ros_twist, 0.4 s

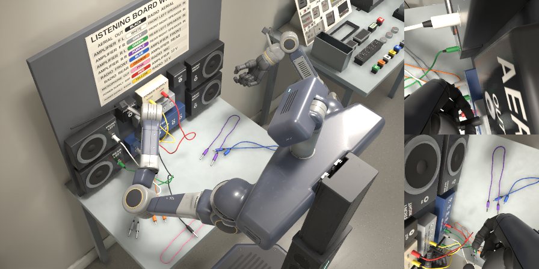R 476 -240 381, 38 92 -10, 9 -14 -99, 12, tips 17 27 107, 17 66 108, 6 43 74, -10 40 66, -21 39 60. L 633 66 223, 50 -64 -58, 5 -65 76, 0, tips 14 -36 106, 18 -57 110, 7 -45 63, -10 -43 55, -22 -42 50. Base. Camera -272 718 1571, 42 -45 -79, -71 -70 2

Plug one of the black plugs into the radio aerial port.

right_twist: {linear: {x: 0.002, y: 0.000, z: -0.001}, angular: {x: 0.00, y: 0.00, z: 0.00}}
right_gripper: {position: 0.012}
right_thumb: {thumb_x: 0.000, thumb_y: 0.000, thumb_z: 0.000}
right_index: {index_x: 0.000, index_y: 0.000, index_z: 0.000}
right_middle: {middle_x: 0.000, middle_y: 0.000, middle_z: 0.000}
right_ring: {ring_x: 0.000, ring_y: 0.000, ring_z: 0.000}
right_little: {little_x: 0.000, little_y: 0.000, little_z: 0.000}
left_twist: {linear: {x: -0.013, y: 0.001, z: -0.003}, angular: {x: 0.00, y: 0.00, z: 0.00}}
left_gripper: {position: 0.000}
left_thumb: {thumb_x: 0.000, thumb_y: 0.000, thumb_z: 0.000}
left_index: {index_x: 0.000, index_y: 0.000, index_z: 0.000}
left_middle: {middle_x: 0.000, middle_y: 0.000, middle_z: 0.000}
left_ring: {ring_x: 0.000, ring_y: 0.000, ring_z: 0.000}
left_little: {little_x: 0.000, little_y: 0.000, little_z: 0.000}
cmd_vel: {linear: {x: 0.000, y: 0.000}, angular: {z: 0.000}}
